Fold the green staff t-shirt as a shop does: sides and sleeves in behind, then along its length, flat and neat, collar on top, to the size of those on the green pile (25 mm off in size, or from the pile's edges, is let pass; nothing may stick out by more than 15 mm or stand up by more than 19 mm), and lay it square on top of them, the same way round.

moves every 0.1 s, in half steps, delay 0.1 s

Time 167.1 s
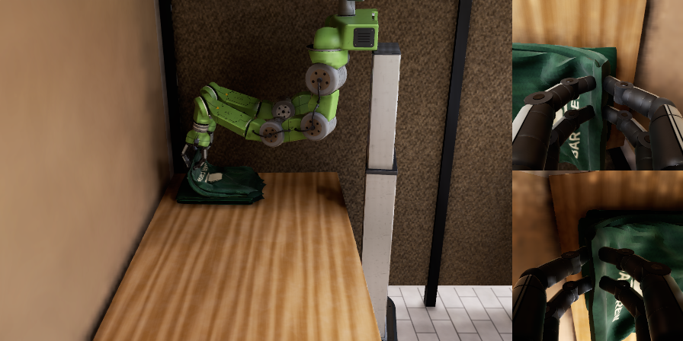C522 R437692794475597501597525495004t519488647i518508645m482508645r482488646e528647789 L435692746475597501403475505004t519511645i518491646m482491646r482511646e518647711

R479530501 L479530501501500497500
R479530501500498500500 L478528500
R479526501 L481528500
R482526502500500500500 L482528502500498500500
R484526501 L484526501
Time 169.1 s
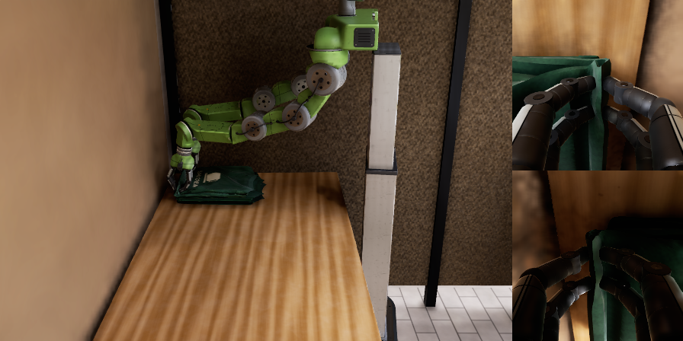C522 R420716795479598501598521496004t519488647i518508645m482508645r482488646e509636790 L419716747479598501402479504004t519511645i518491646m482491646r482511646e502642715

hold
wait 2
R506504501499500498500i500469481r500532481 Lm500532480r500468480
Rt500516491i500479488m500480488r500522488 L502502499t500486493i500522488m500521488r500477488
R504502502t500499498i500500498m500501498r500502498 Lt500502499i500500497m500500498r500498497
R503502501500500500500t500488500i500516501m500516501r500487501 L502502499t500514501i500484500m500484501r500513500
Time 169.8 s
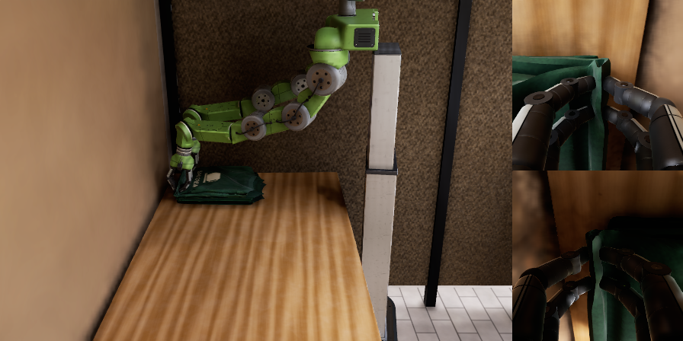C522 R420716795479598501598521496005t519487647i518508645m482508645r482488646e508636790 L418716747479598501402479504004t519512645i518491646m482491646r482512646e501642715

R501500502499500503500t499486500i500520502m500519502r500485501 L499500498499500503500t500515501i500482501m500482501r500515500
R500498500t499487500i500520502m500519502r500485501 L499498498t500514501i500481502m500482501r500515501
R502496499501500502500t500495500i500515501m500515501r500493500 L502496499t500505501i500485502m500486501r500507501
R504498499501500502500t500500501i500512501m500512501r500498500 L502496499499500503500t500500501i500488501m500489501r500502500
R504498499499500503500r500501500 Lt500498500r500499500
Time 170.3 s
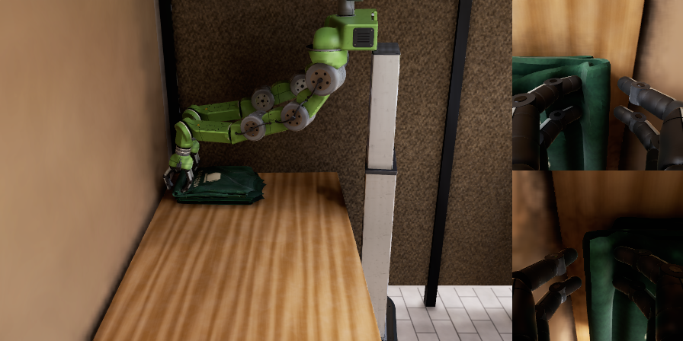C522 R419716796478598501597522496039t518471646i518526646m482526646r482472646e508636790 L417716747478597501403478504039t519529647i518474646m482473646r482528646e501642715

R504496499499500503500t500502500i500506501 L503498501501500502500
R504494499i500504501m500504501 L502494499i500496501m500497501
R504492499i500503501m500502501 L502490499i500498501m500499501
R504486499i500501502m500500501 L504486499i500499501m500500501
R507478500i500500501m500499501 L506480498i500501500m500502500
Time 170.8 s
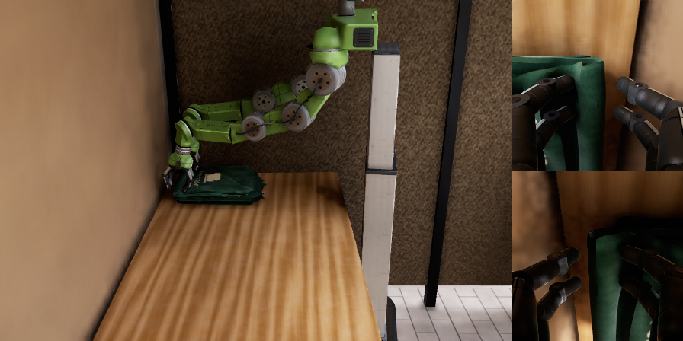C522 R418715796476597500597524496042t518474647i518532646m482532647r482473646e509637790 L417715747476597501403476504043t519527647i518468647m482468647r482527646e502643715

R509474499500500500500i500497500m500497500 L507474500500500500500i500504500m500504500
R512474500501500497500i500495499m500495499 L509472499499500498500i500505500m500505500
R513474498499500496500i500495499 L513474498499500496500i500505500
R516478499499500496500m500497500 L513478498501500494500
R510486501i500498500 L509488499
